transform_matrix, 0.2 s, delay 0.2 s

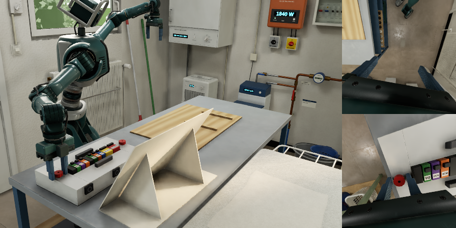R 11 -784 75, 0 0 -100, 71 70 0, 38. L 447 343 392, 0 0 -100, -57 82 0, 110. Base. Camera 213 -1745 624, 16 93 -34, 99 -16 4
right matrix: -0.704 0.710 -0.003 0.011 0.710 0.704 -0.001 -0.784 0.001 -0.003 -1.000 0.075; gripper: 0.038
left matrix: -0.819 -0.574 -0.001 0.447 -0.574 0.819 -0.003 0.343 0.002 -0.002 -1.000 0.392; gripper: 0.110
base: 0.000 0.000 0.000

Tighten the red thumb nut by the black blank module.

right matrix: -0.980 0.198 -0.002 0.011 0.198 0.980 -0.002 -0.784 0.002 -0.002 -1.000 0.074
left matrix: -0.819 -0.574 -0.001 0.447 -0.574 0.819 -0.004 0.343 0.002 -0.003 -1.000 0.392
